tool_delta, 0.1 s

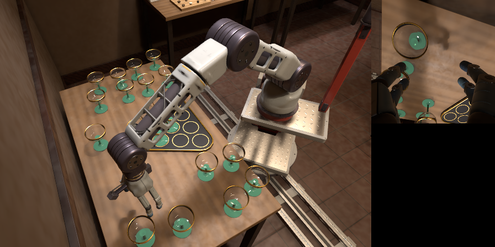R -157 770 373, 0 100 1, -71 -1 71, 103, tips 19 -60 147, 18 59 147, -18 59 147, -18 -59 147. Base. Camera 927, -2 75 67, 100 2 0

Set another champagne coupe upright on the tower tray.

R537467503501501509501t500500500i500500500m500500500r500500500 B500500500
